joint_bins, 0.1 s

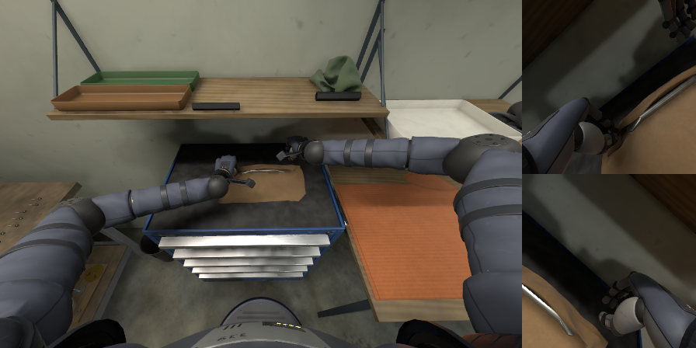R joints 89 34 -114 92 23 -42 89, 676 -121 1030, 32 6 -95, 93 18 32, 15, tips 15 32 124, 21 62 126, 4 62 125, -13 62 122, -27 64 110. L joints 58 36 -87 100 -5 -62 89, 631 116 983, 47 -1 -88, -88 2 -47, 0, tips 17 -41 125, 22 -53 126, 4 -48 125, -13 -47 122, -28 -49 109. Torso joints 820. Base. Head 0 49. Camera 129 0 1529, 66 0 -75, 0 -100 0

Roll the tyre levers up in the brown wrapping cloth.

131 122 125 118 142 136 118 39 128 128 128 128 128 128 128 128 128 128 128 128 128 128 128 128 128 128 128 128 128 128 0 128 128 128 128 128 128 128 128 128 128 128 128 128 128 128 128 128 128 128 128 128
